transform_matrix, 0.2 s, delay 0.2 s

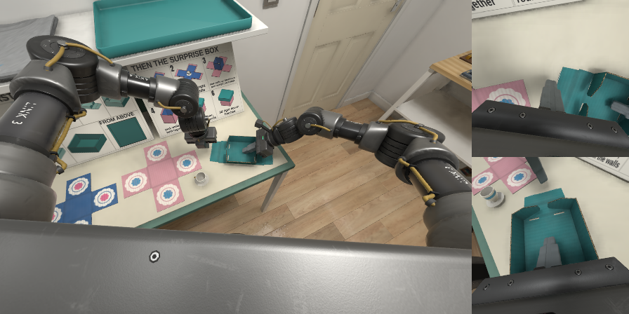R 523 -14 23, 0 72 -69, 100 0 0, 0. L 531 154 38, 24 -2 -97, 7 -100 4, 0. Base. Head 3 59. Camera 116 4 636, 52 3 -85, 6 -100 0
right matrix: -0.003 1.000 0.002 0.523 0.695 0.001 0.719 -0.014 0.719 0.003 -0.695 0.023; gripper: 0.000
left matrix: 0.969 0.069 0.237 0.531 0.077 -0.997 -0.024 0.154 0.234 0.041 -0.971 0.038; gripper: 0.000
base: 0.000 0.000 0.000
head: 0.060 1.025

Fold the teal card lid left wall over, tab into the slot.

right matrix: 0.003 1.000 -0.002 0.522 0.707 0.000 0.707 -0.015 0.707 -0.004 -0.707 0.014
left matrix: 0.966 -0.001 0.258 0.532 -0.002 -1.000 0.002 0.154 0.258 -0.003 -0.966 0.033
head: 0.058 1.024
